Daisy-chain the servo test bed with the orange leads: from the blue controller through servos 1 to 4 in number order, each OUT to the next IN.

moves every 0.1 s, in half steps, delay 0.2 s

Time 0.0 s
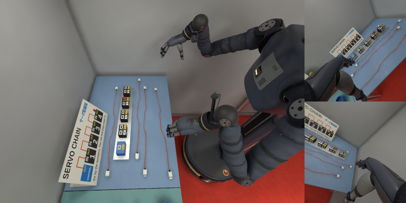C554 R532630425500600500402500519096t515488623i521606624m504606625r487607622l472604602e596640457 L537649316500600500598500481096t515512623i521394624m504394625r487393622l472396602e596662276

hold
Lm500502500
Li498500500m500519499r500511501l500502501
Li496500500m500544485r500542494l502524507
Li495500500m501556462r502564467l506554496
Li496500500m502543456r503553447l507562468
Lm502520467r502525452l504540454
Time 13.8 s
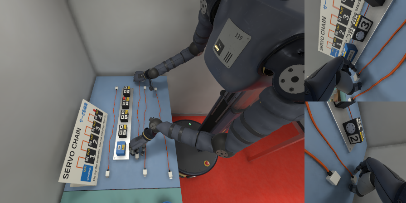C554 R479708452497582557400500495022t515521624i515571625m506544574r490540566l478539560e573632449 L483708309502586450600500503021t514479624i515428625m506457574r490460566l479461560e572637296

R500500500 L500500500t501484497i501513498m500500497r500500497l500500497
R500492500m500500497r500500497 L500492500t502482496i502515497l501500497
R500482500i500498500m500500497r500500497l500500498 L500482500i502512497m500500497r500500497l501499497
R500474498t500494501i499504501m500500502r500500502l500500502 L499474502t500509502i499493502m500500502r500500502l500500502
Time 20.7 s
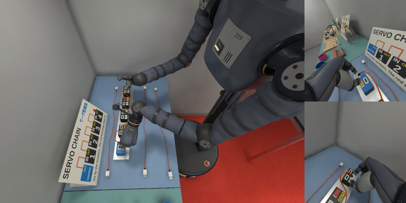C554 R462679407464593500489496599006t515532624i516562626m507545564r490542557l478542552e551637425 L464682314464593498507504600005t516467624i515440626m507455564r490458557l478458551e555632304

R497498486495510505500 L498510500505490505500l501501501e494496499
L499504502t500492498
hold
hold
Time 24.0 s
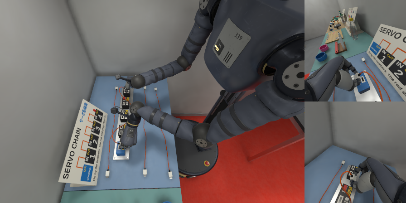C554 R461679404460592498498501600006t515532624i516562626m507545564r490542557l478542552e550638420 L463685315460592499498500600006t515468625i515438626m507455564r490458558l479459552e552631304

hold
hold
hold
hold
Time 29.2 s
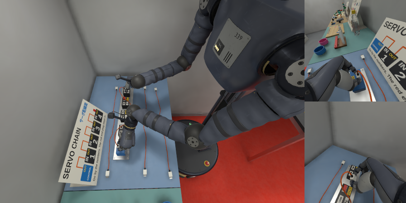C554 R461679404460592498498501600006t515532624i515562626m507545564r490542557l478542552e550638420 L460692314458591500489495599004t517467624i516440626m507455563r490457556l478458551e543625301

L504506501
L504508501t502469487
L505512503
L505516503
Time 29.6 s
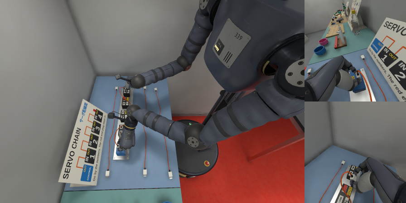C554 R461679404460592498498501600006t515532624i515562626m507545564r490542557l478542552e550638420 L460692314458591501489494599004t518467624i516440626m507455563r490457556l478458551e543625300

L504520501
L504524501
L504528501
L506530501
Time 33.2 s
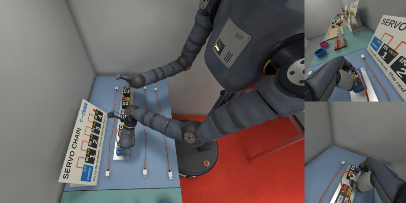C554 R461678404460591498498501600007t516532625i515562626m507545564r490542557l478542552e550638420 L460694315463593496492501600004t516467624i515440626m507455563r490457556l478458551e539622303

L496506501502502491500e486490503
L496504501503502485500
L496506501501500487500e481486506
L499506502
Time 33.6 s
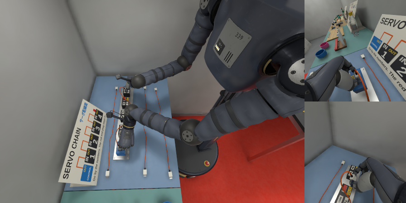C554 R461678404460591498498501600007t516532625i515562626m507545564r490542557l478542552e550638420 L460694315467594497493501600005t516467624i515440626m507455563r490457556l478458551e538621303

hold
Rt500507498 L500506502
hold
L500508502
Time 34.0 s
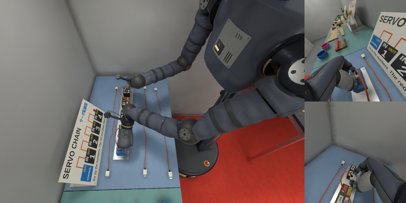C554 R461678404460592498498501600007t516532625i515562626m507545564r490542557l478542552e550638420 L459694315470595497492501600004t516467624i515440626m507455563r490457556l478458551e536620303

hold
L499504502t502469486i506532484
hold
L501504504
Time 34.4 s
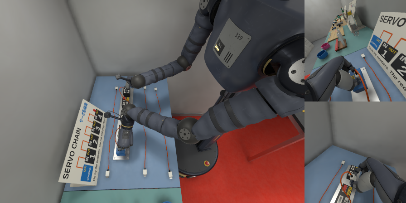C554 R461678404460591498498501600007t515532625i515562626m507545564r490542557l478542552e550638420 L459694315470595497492501600004t516467624i515440626m507455563r490457556l478458551e536620304

L503502503
hold
L500502502
L500500500
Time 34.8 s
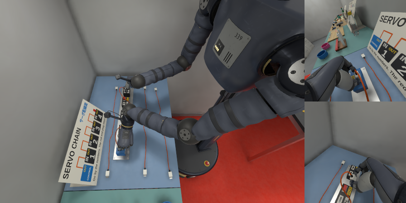C554 R461678404460592498498501600007t515532625i515562626m507545564r490542557l478542552e550638420 L460694315471596497492501600004t516467624i516440626m507455563r490457556l478458551e536620303

L502502500
L500504500t503472488i505529486
L500506500t502476491i504525489
L501506498t503473489i505528487
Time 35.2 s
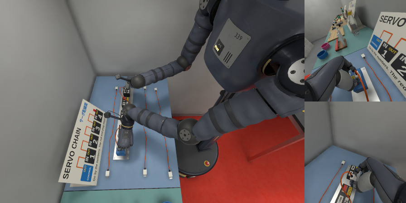C554 R461678404460592498498501600007t515532625i515562626m507545564r490542557l478542552e550638420 L460694315471596497493501600004t515467624i516440626m507455563r490457556l478458551e536620303

L501506498500500500500t503470487i506530485
L498504499t503469486i506532484
hold
L499502496
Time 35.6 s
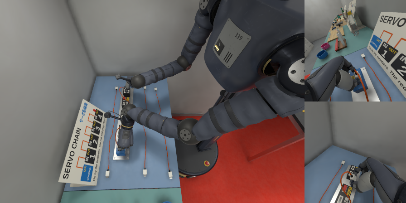C554 R461678404460592498498501600007t515532625i515562626m507545564r490542557l478542552e550638420 L459694314470595497493501600005t516467624i516440626m507455563r490457556l478458551e536620303

L498500499
L496502501
L498504500
L498506499
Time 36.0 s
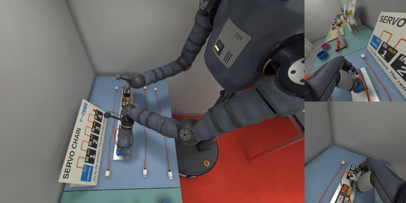C554 R461679404460592498498501600007t515532625i515562626m507545564r490542557l478542552e550638420 L459694314471596497493501600005t515467624i516440626m507455563r490457556l478458551e536620303

hold
L500506500
L499504502
L499502502
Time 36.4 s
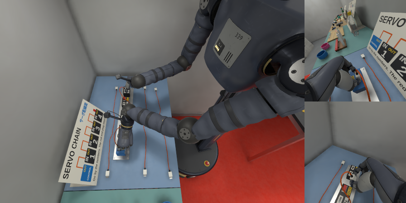C554 R461678404460591498498501600007t515532625i515562626m507545564r490542557l478542552e550638420 L459694314471596497492501600005t515467624i516440626m507455563r490457556l478458551e536619304

hold
L501502506
L503500505
L501502506
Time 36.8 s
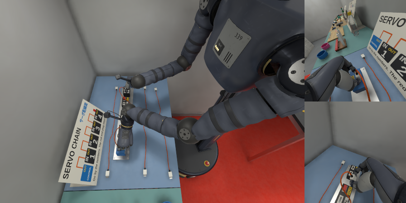C554 R461678404460592498498501600007t515532625i515562626m507545564r490542557l478542552e550638420 L459694315471596497492501600004t515467624i516440626m507455563r490457556l478458551e536620304

L499506506
hold
L502506508t505469487
hold
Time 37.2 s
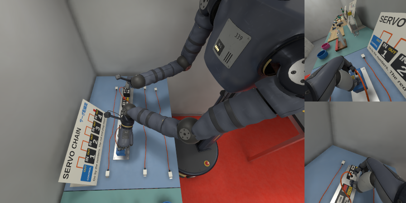C554 R461678404460591498498501600007t515532625i515562626m507545564r490542557l478542552e550638420 L459694315470595496492501600004t515467624i516439626m507455563r490457556l478458551e536620304

L501502506
L501502504
L501506504
L501506504
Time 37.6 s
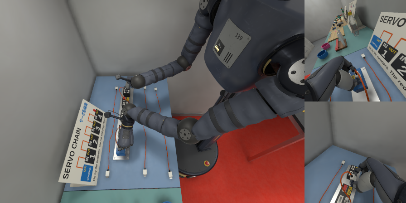C554 R461678404460592498498501600007t515532625i515562626m507545564r490542557l478542552e550638420 L460694315470595496492501600004t516466624i516439626m507455563r490457556l478458551e536620304

L500508502
L500508502
L503506503
L500504502
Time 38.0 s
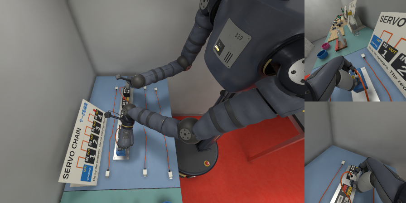C554 R461678404460591498498501600007t515532625i515562626m507545564r490542557l478542552e550638420 L460694315470595497492501600004t517466624i516439626m507455563r490457556l478458551e536620304

hold
L500506500
L500508500
hold
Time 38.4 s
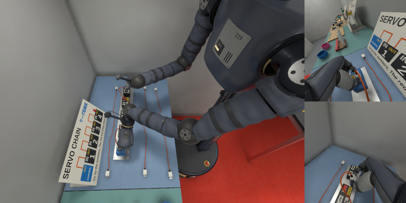C554 R461678404460592498498501600007t515532625i515562626m507545564r490542557l478542552e550638420 L460694315470595497492501600004t517467624i516439626m507455563r490457556l478458551e536620303

L500508500
L501506498
L500504498
L500506500
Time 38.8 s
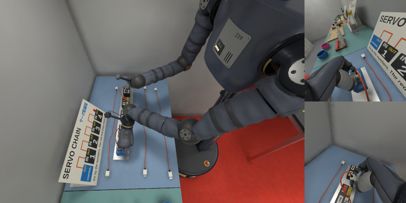C554 R461678404460591498498501600007t515532625i515562626m507545564r490542557l478542552e550638420 L460694315470595497492501600004t517467624i516439626m507455563r490457556l478458551e536620304

L500508500
hold
hold
hold
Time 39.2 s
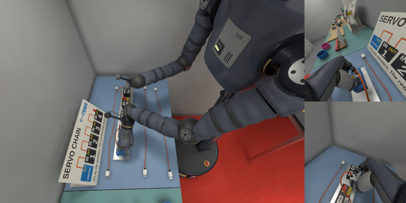C554 R461678404460591498498501600007t515532625i515562626m507545564r490542557l478542552e550638420 L460694315470595497492501600004t517467624i516439626m507455563r490457556l478458551e536620303

L502510500
hold
L500512498
L500512498502500500500
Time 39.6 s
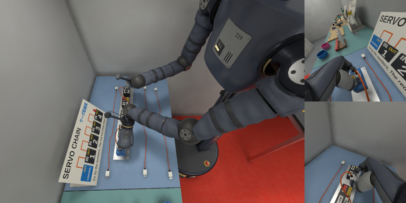C554 R461678404460591498498501600007t515532625i515562626m507545564r490542557l478542552e550638420 L460694315470595497492501600004t517467624i516439626m507455563r490457556l478458551e536620303

Rt500508497i501493498 L502512500
hold
L501514498
hold
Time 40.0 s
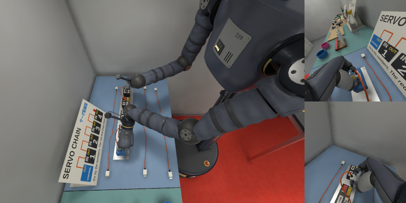C554 R461678404460591498498501600006t515532624i515562626m507545564r490542557l478542552e550638420 L460694315470595497492500600004t517467624i516439626m507455563r490457556l478458551e537620303

hold
L502514500502500500500
hold
hold
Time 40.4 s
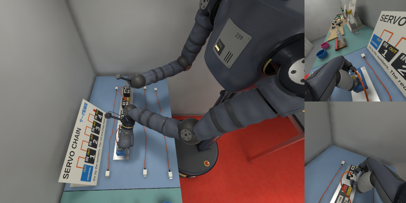C554 R461678404460591498498501600006t514533624i515562626m507545564r490542557l478542552e550638420 L460695315469595498492500600004t517467624i516439626m507455563r490457556l478458551e537620303

L500510498
hold
L500508500
hold
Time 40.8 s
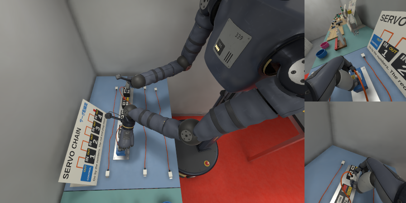C554 R461678404460591498498501600006t514533624i515562626m507545564r490542557l478542552e550638420 L460695315469595498493499600004t517467624i517440626m507455563r490457556l478458551e537621303

hold
hold
L500506500
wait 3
Rt502507499 L500504500
hold
L500502502
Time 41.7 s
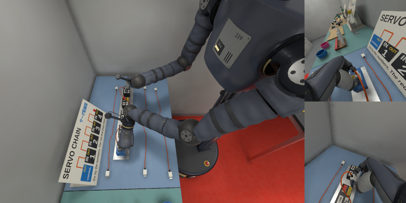C554 R461678404460592498498501600006t514533624i515562626m507545564r490542557l478542552e550638420 L460694315469595498492499600004t517467624i516439626m507455563r490457556l478458551e537621303

L502500501
hold
L501500498
hold
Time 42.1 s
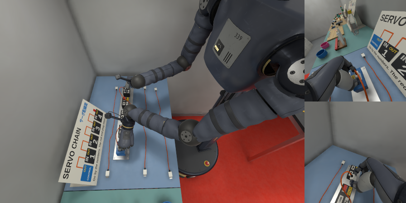C554 R461679404460592498498501600006t515533624i515562626m507545564r490542557l478542552e550638420 L460694315470595498492499600004t517467624i517440626m507455563r490457556l478458551e537621302

L501502498
L501506498
Lt502469486i505531485
L501508498500500500500
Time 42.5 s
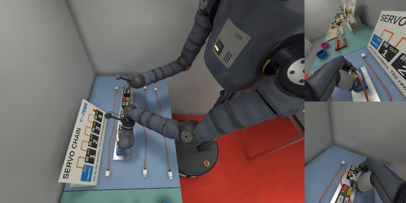C554 R461678404460592498498501600006t515533624i515562626m507545564r490542557l478542552e550638420 L460694314470595498493499600005t517467624i517440626m507455563r490457556l478458551e537621302

L501506498
L501504496
L499504496
hold
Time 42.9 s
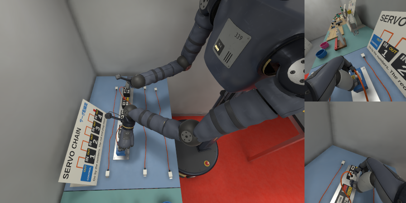C554 R461679404460592498498501600006t515533624i515562626m507545564r490542557l478542552e550638420 L460694314469595499493499600005t517467624i516440626m507455563r490457556l478458551e537621302

L500500498
L498502499
L498502500
L500500502
